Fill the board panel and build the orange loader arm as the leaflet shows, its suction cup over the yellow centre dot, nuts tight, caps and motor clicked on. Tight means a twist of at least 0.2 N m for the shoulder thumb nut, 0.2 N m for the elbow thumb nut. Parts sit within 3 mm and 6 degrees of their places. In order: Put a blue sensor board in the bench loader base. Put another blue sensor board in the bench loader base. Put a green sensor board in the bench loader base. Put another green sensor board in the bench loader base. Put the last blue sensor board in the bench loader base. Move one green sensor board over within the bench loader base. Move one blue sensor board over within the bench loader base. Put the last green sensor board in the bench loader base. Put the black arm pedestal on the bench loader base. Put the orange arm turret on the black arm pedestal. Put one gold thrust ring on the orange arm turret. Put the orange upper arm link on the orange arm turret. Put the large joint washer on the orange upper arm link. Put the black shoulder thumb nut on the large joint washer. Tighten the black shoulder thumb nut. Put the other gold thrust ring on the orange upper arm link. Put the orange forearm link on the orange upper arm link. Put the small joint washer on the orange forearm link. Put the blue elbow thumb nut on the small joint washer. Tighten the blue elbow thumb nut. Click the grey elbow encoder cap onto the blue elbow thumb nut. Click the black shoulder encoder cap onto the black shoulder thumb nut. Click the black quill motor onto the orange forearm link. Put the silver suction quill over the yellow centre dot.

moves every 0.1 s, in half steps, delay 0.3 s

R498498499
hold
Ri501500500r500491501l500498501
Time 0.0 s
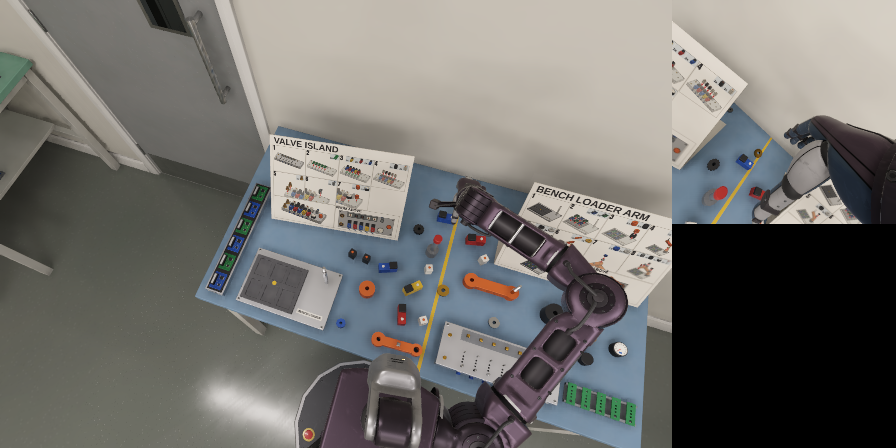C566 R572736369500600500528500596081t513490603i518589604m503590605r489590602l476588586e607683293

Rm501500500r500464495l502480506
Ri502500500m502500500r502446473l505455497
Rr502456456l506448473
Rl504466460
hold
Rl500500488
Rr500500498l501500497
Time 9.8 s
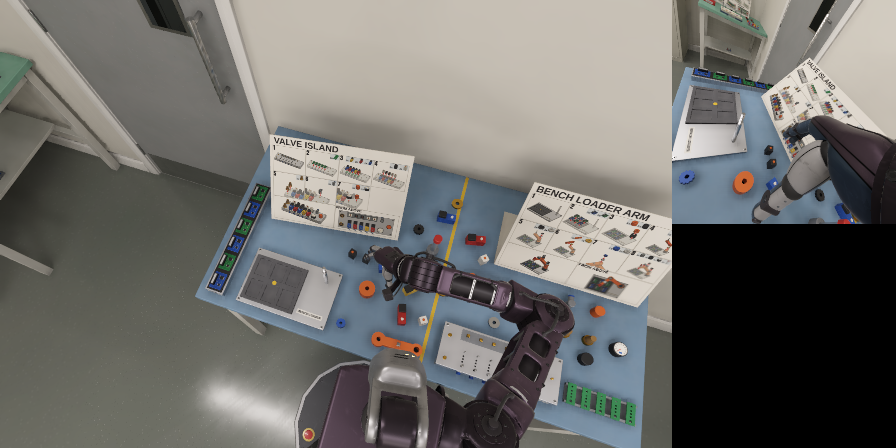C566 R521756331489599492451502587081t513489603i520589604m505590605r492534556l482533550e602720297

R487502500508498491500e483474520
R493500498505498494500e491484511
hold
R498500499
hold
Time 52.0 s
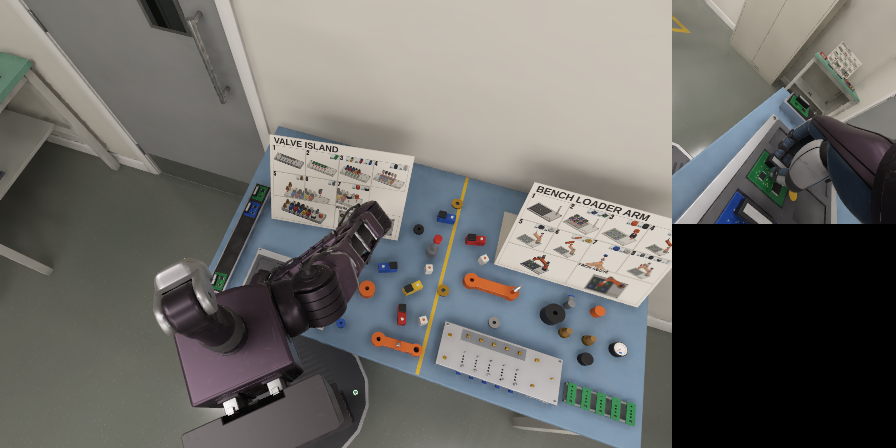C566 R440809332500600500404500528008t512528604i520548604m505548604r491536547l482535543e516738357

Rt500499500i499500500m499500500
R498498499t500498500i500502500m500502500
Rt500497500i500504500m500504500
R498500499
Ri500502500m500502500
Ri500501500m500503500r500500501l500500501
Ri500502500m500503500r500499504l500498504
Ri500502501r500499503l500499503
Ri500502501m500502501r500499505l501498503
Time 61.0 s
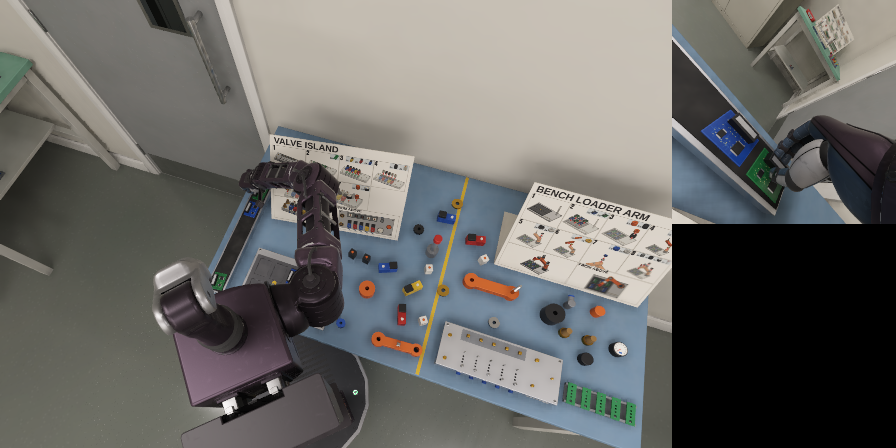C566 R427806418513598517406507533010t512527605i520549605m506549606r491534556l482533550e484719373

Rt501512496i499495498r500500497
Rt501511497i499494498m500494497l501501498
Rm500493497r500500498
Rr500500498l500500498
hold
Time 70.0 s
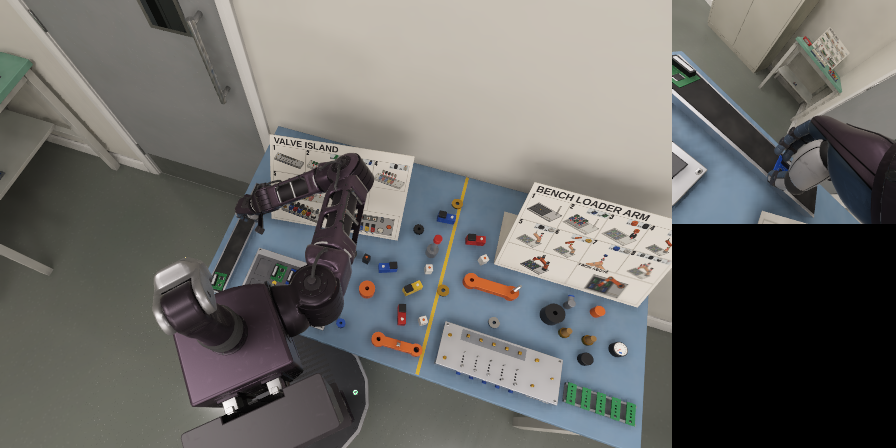C566 R427792390503600503405502532020t513523605i520556605m505556605r492534555l483533550e502709374

R485510532499502502500
R493512512
R499506504
hold
hold
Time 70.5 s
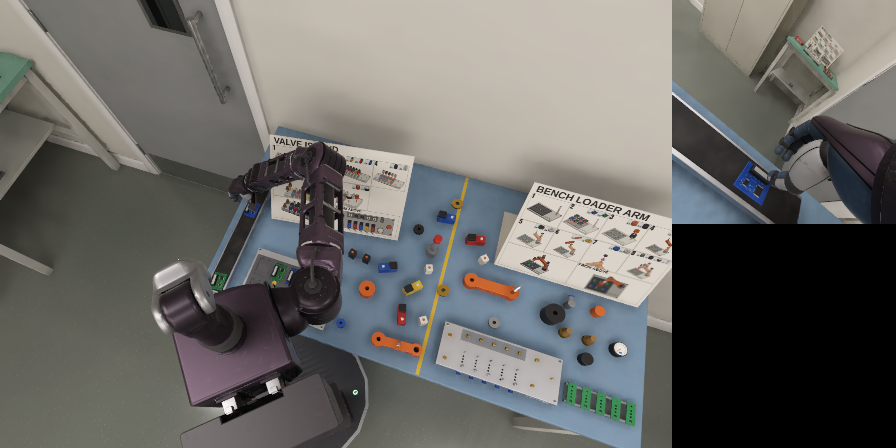C566 R421793402500600500405500533020t513523605i520556605m505556605r492534555l483533550e489704376

hold
hold
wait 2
R499516496500502500500e501522498
R498536499e501542491
R499548498e500554487
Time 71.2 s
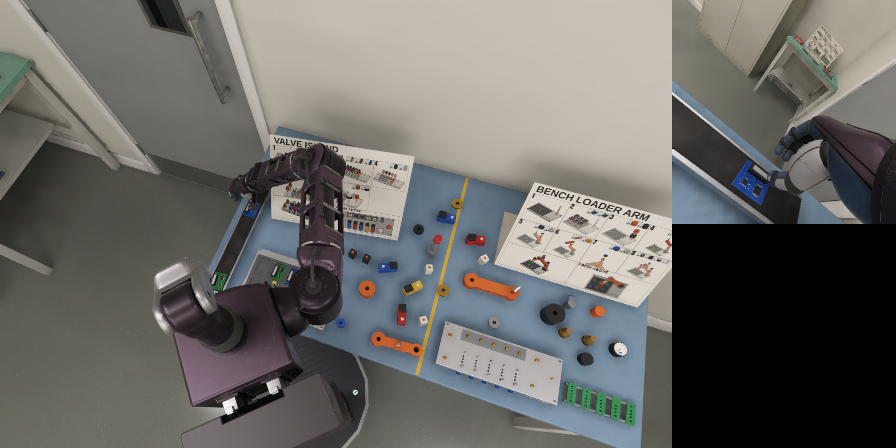C566 R422793403500600500406500533020t513523605i520556605m505556605r492534555l483533550e489705376

R499548498e500554485
R499540498e498544488
R499526498e496528493
R499512498e497514497
R499504498e499506498
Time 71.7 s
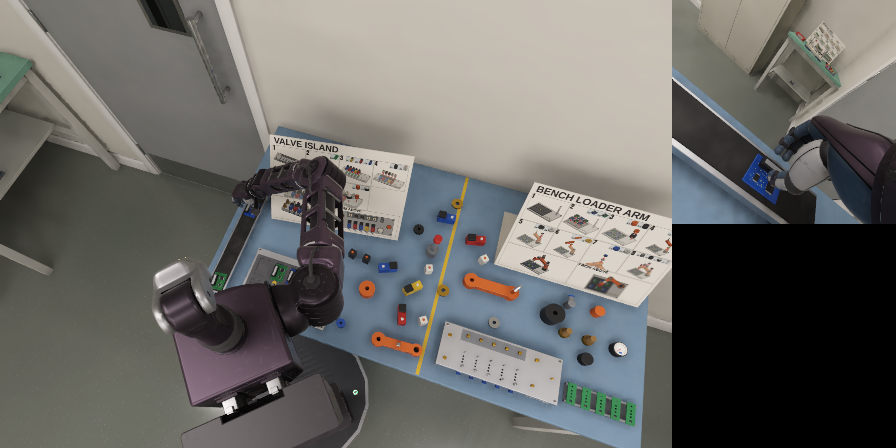C566 R422804403500600500406500534020t513523605i520556605m505556605r492534555l483533550e489717374

Re498502501
hold
hold
Rt500505500i500495500m500495500
hold
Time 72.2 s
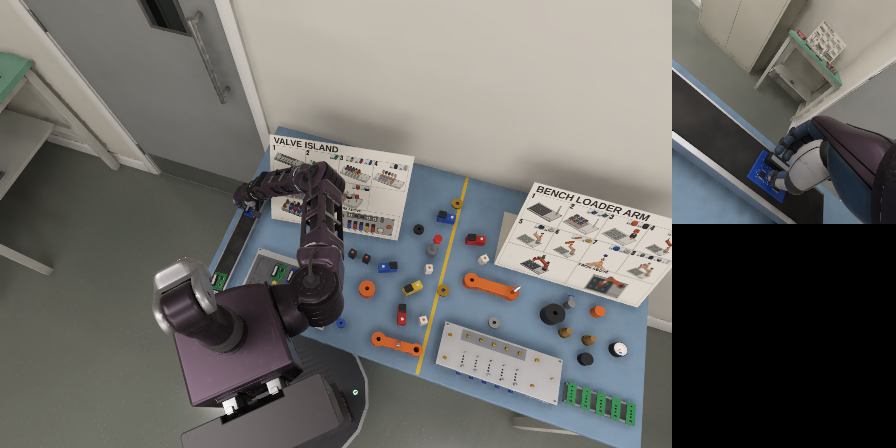C566 R421806403500600500406500534020t513523605i520556605m505556605r492534555l483533550e488719373

Rt500505500i500495500m500495500
Rt500505500i500495500m500495500
Rt500505500i500495500m500495500
Rt500501500i500499500m500499500
Rt500506498i499498499m500498498
Rt501511496i499496498m500496497r500500498l500500498
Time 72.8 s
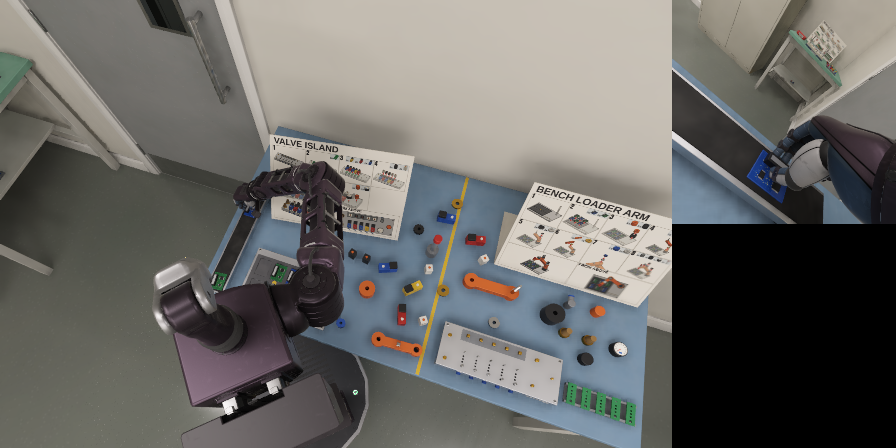C566 R421806403500600500406500534010t513528605i520550606m505551606r492534555l483533550e488719373

Rt501513495i499494498m500494497
Ri499494498r500500497
Rt501512496i498493498m499493498l501500498
Rr500500498
Rm499493497r500500498l501500498
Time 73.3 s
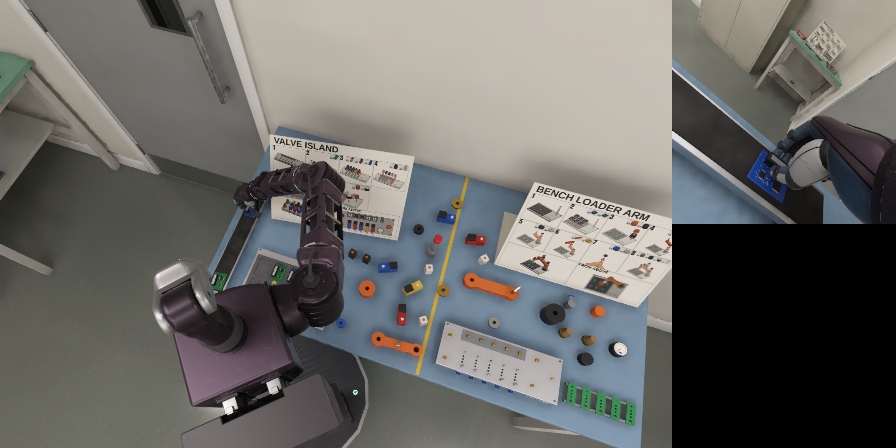C566 R422806403500600500406500534008t513529604i520549606m506550605r492534553l482533548e488719373

hold
Rm500494497r500500498l500500498
R499496498
R499476496r500500498e513486502
R500454492e525472507
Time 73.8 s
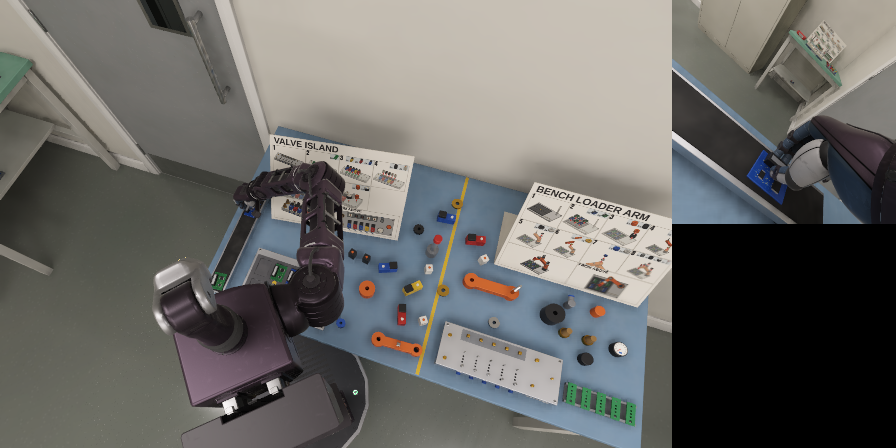C566 R421806403500600500406500534007t513529604i519549606m505549605r492534551l483533546e488719373

R500432473e537458512
R504428451e554460506
R506440423
R508464403r499501499l500501499
R509488393
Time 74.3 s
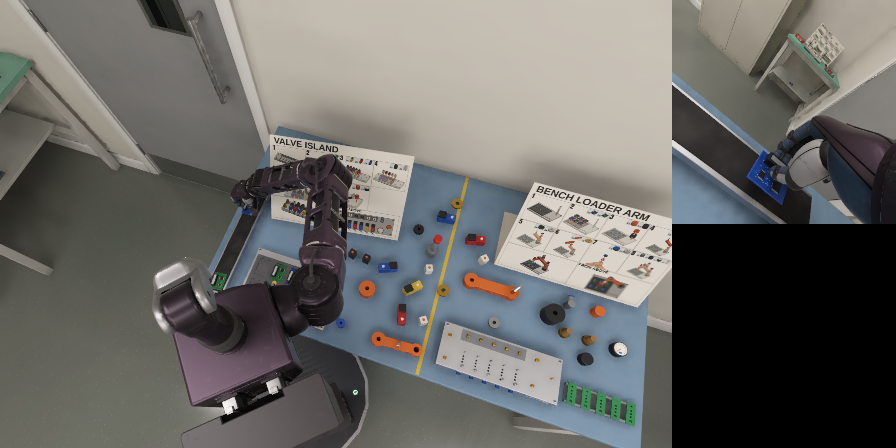C566 R422796400500600500406500534007t513529604i519549606m505549605r492534549l483533544e493714374

R510504390
R510516390
R510522395
R507526393e511552474
R510528395e506550473
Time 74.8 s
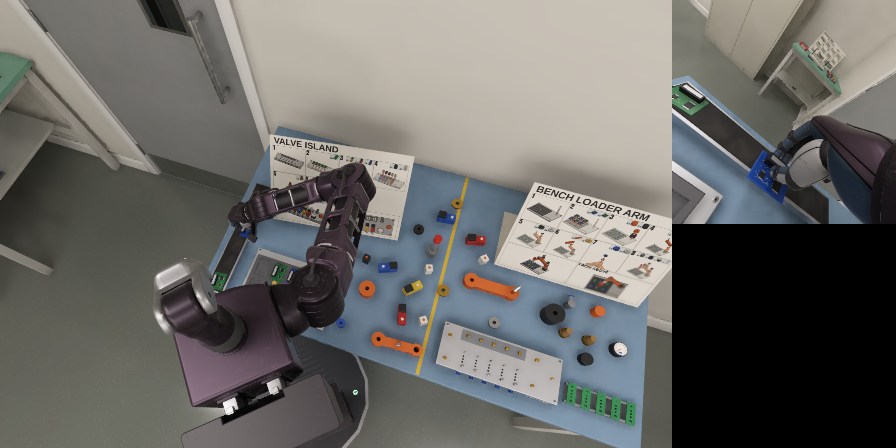C566 R425791373500600500406500534007t513529604i519549606m505549605r491534548l482534543e508720370

R508532397
R508534402
R508532416
R506532431
R503528455
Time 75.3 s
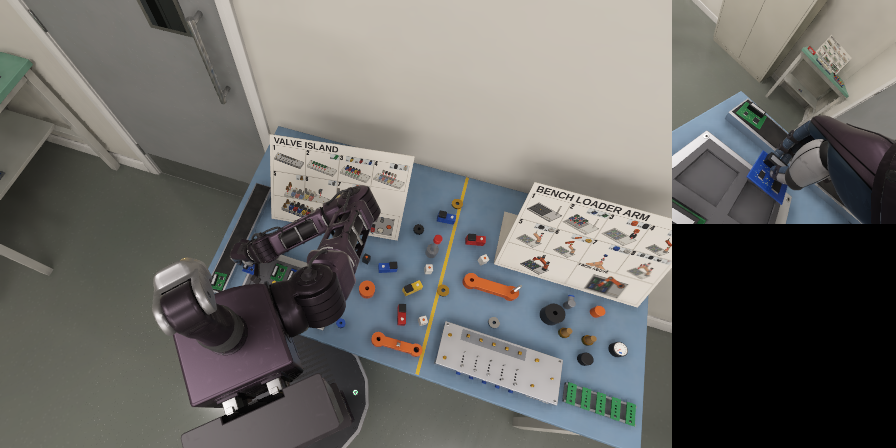C566 R427799347500600500406500534007t513529604i519549606m505549605r491534548l482534543e510734362

R501524475
R499514490
hold
hold
hold
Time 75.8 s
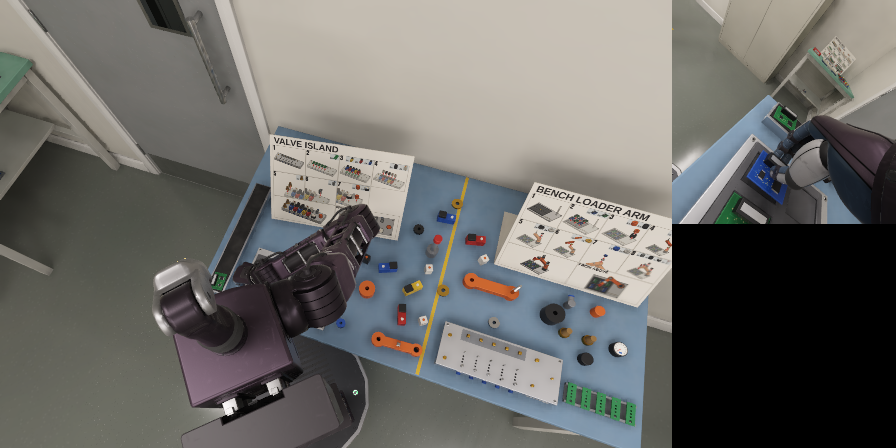C566 R429805336500600500406500534007t513529604i519549606m505549605r491534548l482534543e509742357

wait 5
R498500501
hold
hold
hold
R496504499500498500500
R494510500
R496514499500498500500e492500502
R498514499
R500510500
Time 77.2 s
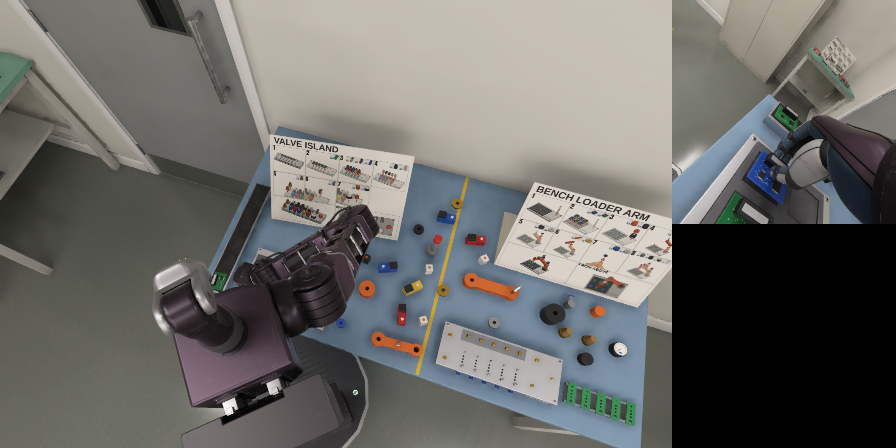C566 R428806337500600500406500533007t513529604i519549606m505549605r491534548l482534543e509742357

R504506501t500512496r500501499l500501500
R507506502
R509504503
hold
hold
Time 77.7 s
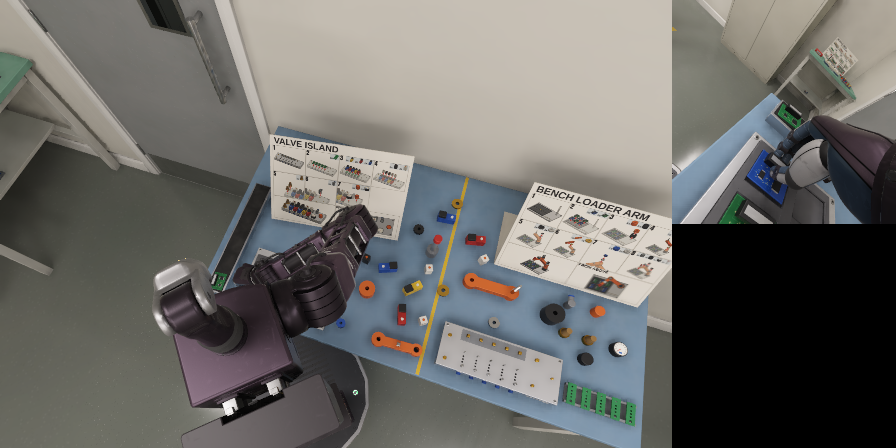C566 R428808337500600500405500532007t513529604i519549606m505549605r491535547l482534543e509742357

R498502501
R493502498
R491502499
hold
hold
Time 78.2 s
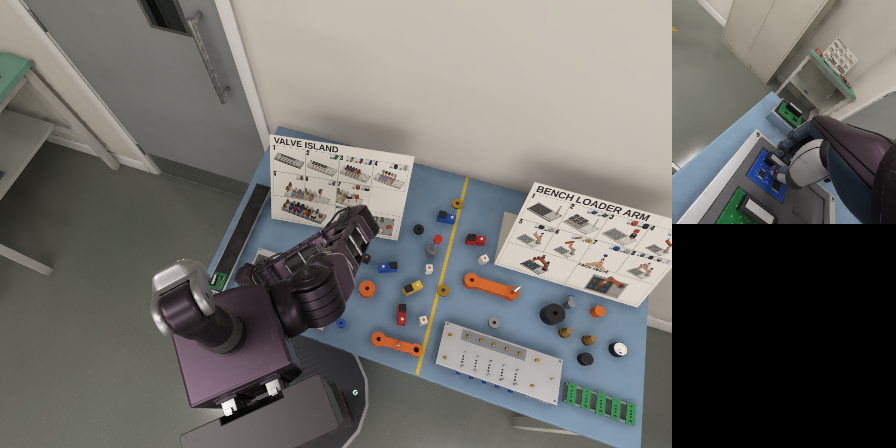C566 R429808337500600500405500532007t513529604i519549606m506549605r492535547l482534543e509742357

R498502499
hold
Rt500506498i500498499m500497499
Rt500501500i501500500m500499500
R498500499t500498500i500502500m500502500
Rt500496500i500505500m500505500
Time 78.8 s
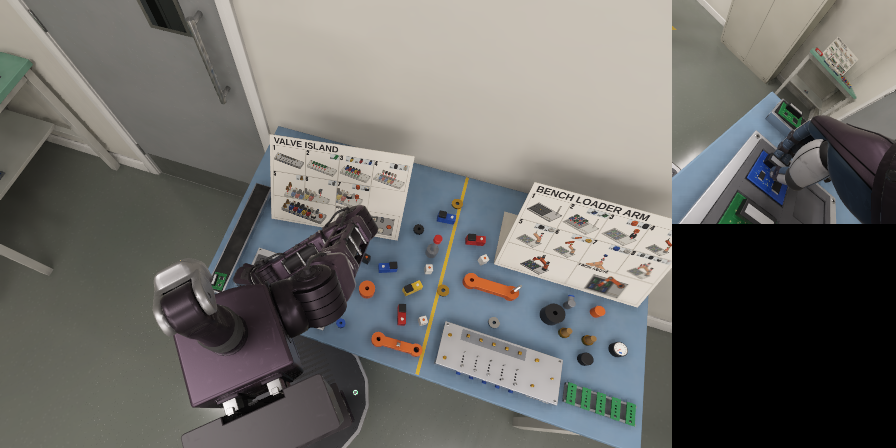C566 R428808337500600500405500532007t512528604i519548605m505548605r492535547l482534543e508742357

Rt500495500i500508500m500508500r500500501l500500501
Rm500506500r500498503l501498502
Rt500499500m500503500r500499505l500499504
Rl500499503
Rr500500502
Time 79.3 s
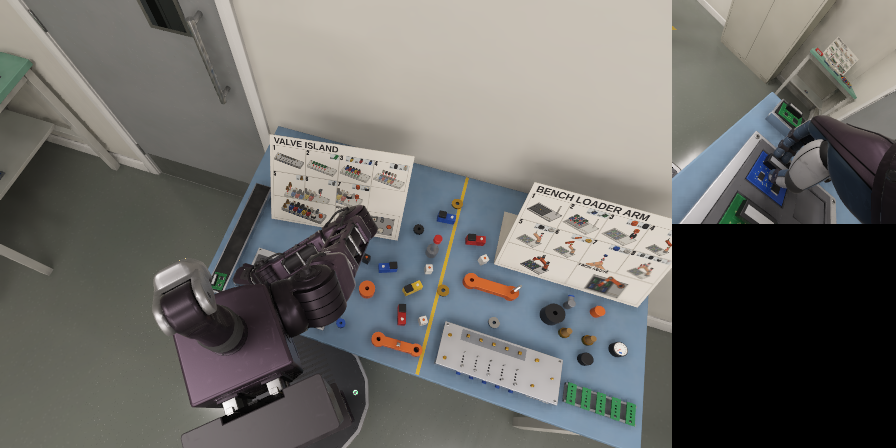C566 R428808337500600500405500532018t512523605i520554605m506554605r492535548l482534544e508742357

Rr500500502l500500501
Rr500500503l500500501
Rr500500502
Rr500500502l501500501
Rl501500501
Rl500500501
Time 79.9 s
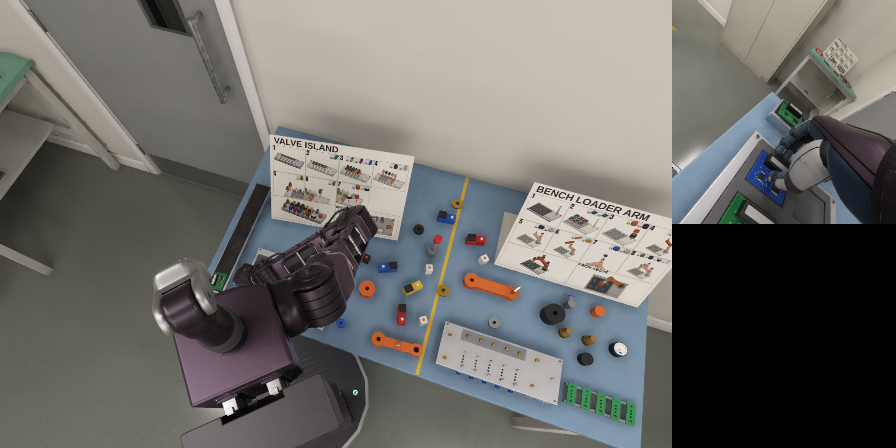C566 R428808337500600500405500532021t512523605i520556605m506556605r492534554l482533548e508742357

R500496500i501500500l500500502
R499476504
R498456513502500499500i500499500
R497450545503500497500
R497456580505500496500e501442539
R496464604506500494500
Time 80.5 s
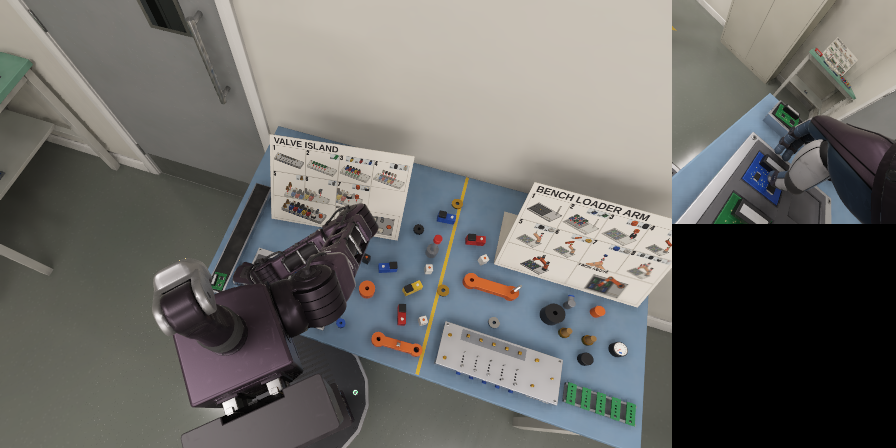C566 R428805338500600500405500532021t512523605i521556605m506556605r492534555l482533550e509741357

R495472612506500494500
R496478612506500494500
R496480612509500495500
R496482612509500495500e485450526
R496486610506500494500e477450526
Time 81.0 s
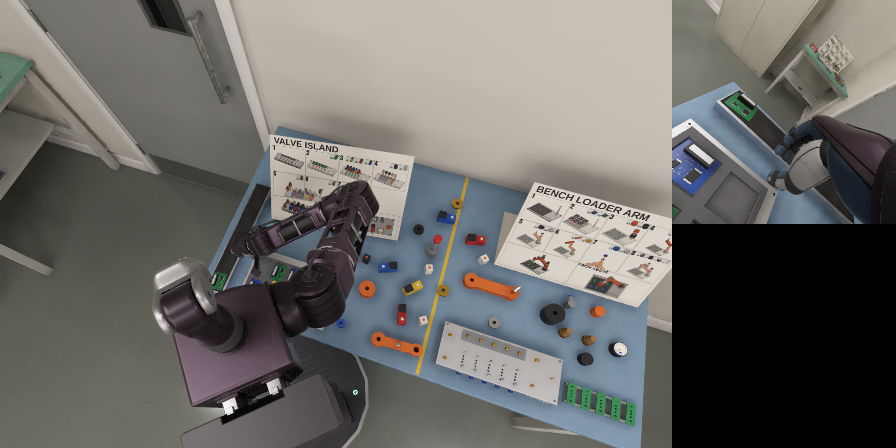C566 R427796360504600505405502532020t512523605i520555605m506556605r492534555l482533550e509728366

R495486614506500494500e472452523
R496488612508500493500e466460519
R496490610509500495500e459466517
R497494607509500495500
R498498597507502496500
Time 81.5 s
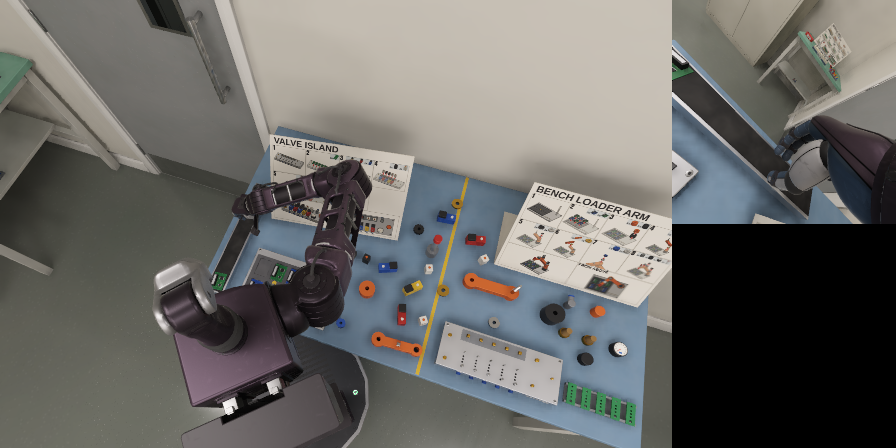C566 R427792393509599512405505532020t512523605i520555605m506556605r492534555l482533550e502714373

R499502580505502496500
R497508553505500496500
R499512530
R499508511
R499502502
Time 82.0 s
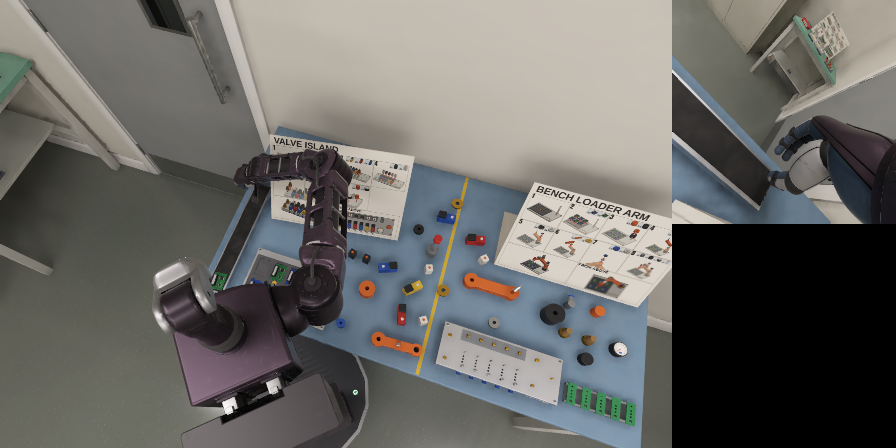C566 R426792416513598517406507533020t512523605i520555605m506556605r492534555l482533550e491710375

hold
hold
hold
hold
hold
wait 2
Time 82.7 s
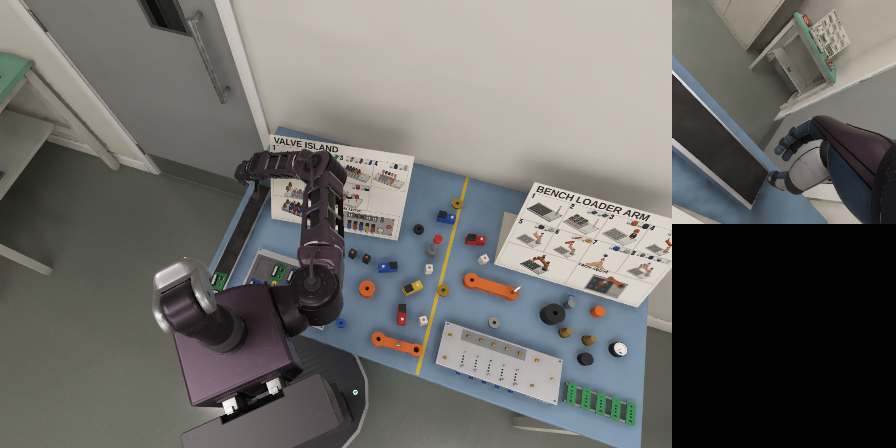C566 R426793418513598517406507533020t512523605i520555605m506556605r492534555l482533550e489711375

R501498496
hold
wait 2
R506516498
R513534500
R511546501
